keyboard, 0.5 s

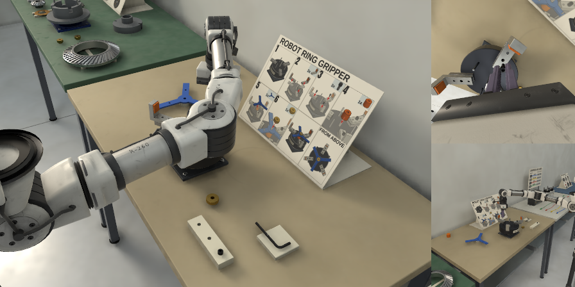R 11 632 1009, 0 100 0, 97 0 -24, 12. Base. Camera 796, 0 61 80, 100 -1 0

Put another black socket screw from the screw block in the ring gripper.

> f6 w2 q1 x12
